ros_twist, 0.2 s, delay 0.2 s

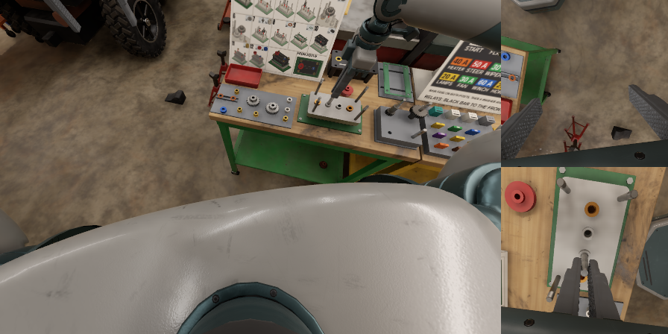R 504 -383 104, 1 1 -100, -91 41 -1, 11. L 657 267 294, 0 0 -100, 0 100 0, 128. Head -10 69. Camera 110 -11 554, 35 -6 -93, -17 -98 0

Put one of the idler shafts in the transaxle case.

right_twist: {linear: {x: 0.003, y: 0.000, z: -0.017}, angular: {x: 0.00, y: 0.00, z: 0.00}}
right_gripper: {position: 0.000}
left_twist: {linear: {x: 0.000, y: 0.000, z: 0.000}, angular: {x: 0.00, y: 0.00, z: 0.00}}
left_gripper: {position: 0.128}
head: {pan: 0.00, tilt: 0.00}
